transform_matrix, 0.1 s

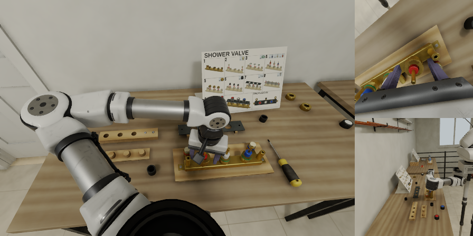R 506 -126 75, 0 0 -100, 33 94 0, 70. Base. Head -6 47. Camera 249 -8 565, 68 -7 -73, -10 -100 0
matrix: -0.943 0.333 -0.004 0.506 0.333 0.943 0.003 -0.126 0.005 0.001 -1.000 0.075; gripper: 0.070
base: 0.000 0.000 0.000
head: -0.099 0.819

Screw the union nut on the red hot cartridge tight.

matrix: -0.999 0.052 -0.004 0.506 0.052 0.999 0.001 -0.126 0.004 0.001 -1.000 0.075
